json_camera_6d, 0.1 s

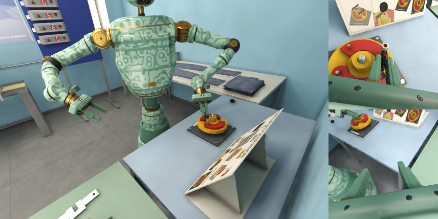R -302 22 724, 86 46 22, -5 51 -86, 60. L 235 25 868, 12 93 -35, -99 12 -4, 11. Base. Camera 590, -7 -86 -50
{"right": {"position": [-0.302, 0.022, 0.724], "rotation": [0.510, -0.726, -0.461, -0.050, 0.510, -0.859], "gripper": 0.060}, "left": {"position": [0.235, 0.025, 0.868], "rotation": [0.000, -0.352, -0.936, -0.992, 0.116, -0.043], "gripper": 0.011}, "base": [0.000, 0.000, 0.000]}

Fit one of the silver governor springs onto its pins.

{"right": {"position": [-0.302, 0.022, 0.724], "rotation": [0.510, -0.726, -0.461, -0.050, 0.510, -0.859], "gripper": 0.060}, "left": {"position": [0.236, 0.028, 0.871], "rotation": [0.000, -0.351, -0.936, -0.992, 0.116, -0.043], "gripper": 0.000}, "base": [0.000, 0.000, 0.000]}
